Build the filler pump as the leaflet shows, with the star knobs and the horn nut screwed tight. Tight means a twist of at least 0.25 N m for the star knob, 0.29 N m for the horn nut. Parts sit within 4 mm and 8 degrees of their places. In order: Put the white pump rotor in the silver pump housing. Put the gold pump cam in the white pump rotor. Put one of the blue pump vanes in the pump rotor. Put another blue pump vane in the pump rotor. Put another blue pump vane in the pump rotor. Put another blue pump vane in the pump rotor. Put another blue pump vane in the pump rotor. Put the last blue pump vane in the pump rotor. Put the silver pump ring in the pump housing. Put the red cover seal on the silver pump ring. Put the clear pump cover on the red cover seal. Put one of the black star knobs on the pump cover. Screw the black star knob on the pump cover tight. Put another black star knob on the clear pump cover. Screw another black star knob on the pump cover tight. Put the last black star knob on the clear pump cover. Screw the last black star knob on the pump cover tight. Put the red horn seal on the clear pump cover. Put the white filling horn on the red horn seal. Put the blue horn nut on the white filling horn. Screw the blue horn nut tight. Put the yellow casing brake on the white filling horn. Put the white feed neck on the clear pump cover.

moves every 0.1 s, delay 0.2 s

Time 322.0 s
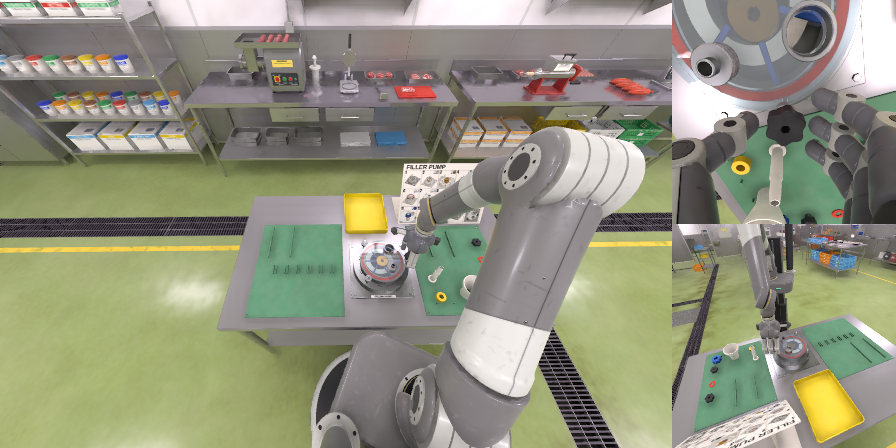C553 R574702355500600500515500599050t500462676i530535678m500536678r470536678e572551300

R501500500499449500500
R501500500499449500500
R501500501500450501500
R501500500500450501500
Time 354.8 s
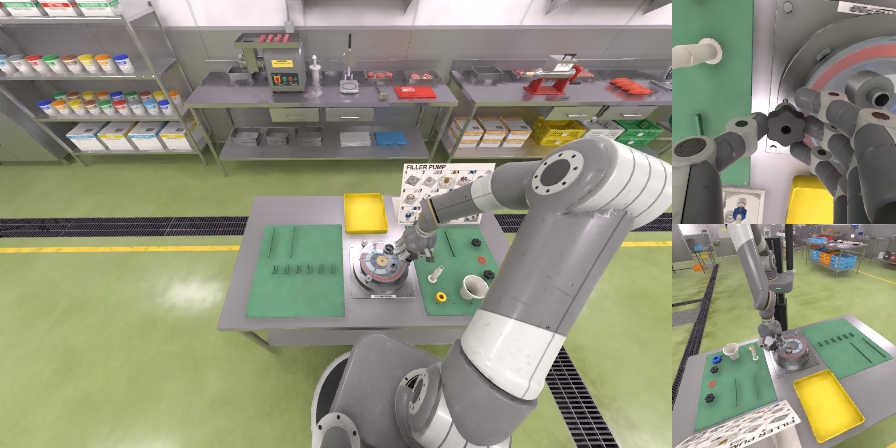C553 R575703356500600500400500508031t500474675i530518676m500528679r470518676e578553299

R499500500500511500500
hold
hold
R498500500500508499500
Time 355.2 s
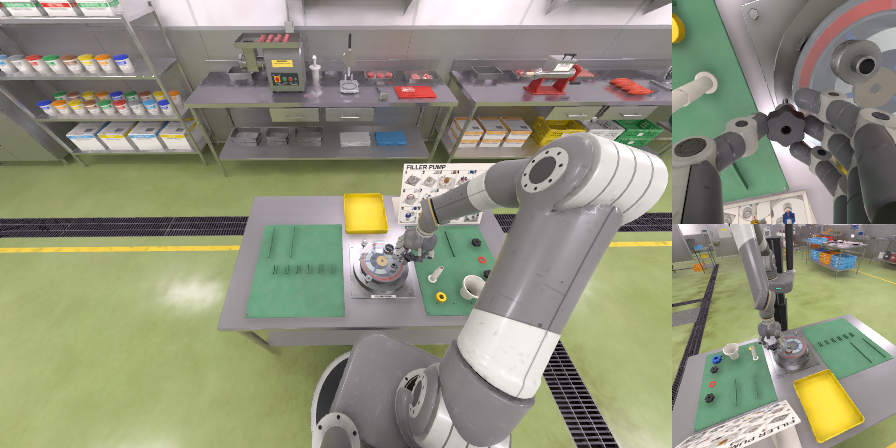C553 R575703356500600500406500534031t500474675i530518676m500528679r470518676e576553299

R498500500500517499500
R498500500500526500500
R499500500500533500500e485498504
R499500500500537500500
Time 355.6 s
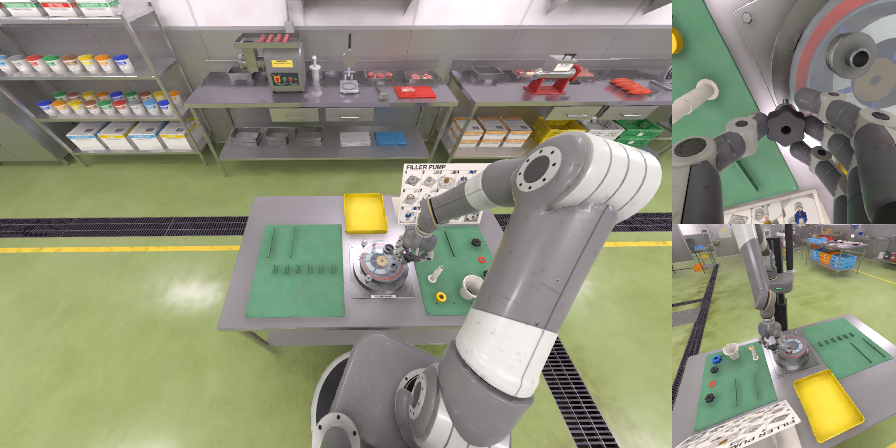C553 R575703355500600500413500549031t500474675i530518676m500528679r470518676e574552300

R498500500500536500500
R499500500500529500500
R499500500500521500500
R499500500500512500500
